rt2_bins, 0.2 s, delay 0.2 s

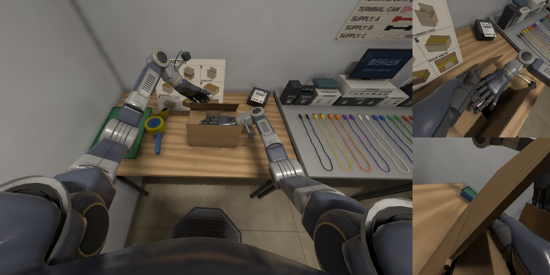R 556 -26 805, 1 44 -90, -3 90 44, 30, tips 57 104 74, 27 143 96, 5 154 101, -18 145 97, -40 123 85. L 554 62 998, -66 -44 -61, -75 43 51, 30, tips 55 -104 74, 26 -144 97, 4 -153 102, -17 -147 95, -37 -127 81. Base. Head 3 56. Camera 104 4 1435, 56 3 -83, 6 -100 0

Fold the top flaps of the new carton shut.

0 128 128 128 128 128 128 182 127 128 128 128 128 129 128 128 129 128 128 128 128 128 128 122 133 118 131 123 121 175 128 128 128 128 128 128 128 128 128 128 128 129 127 129 129 128 128 128 128 128
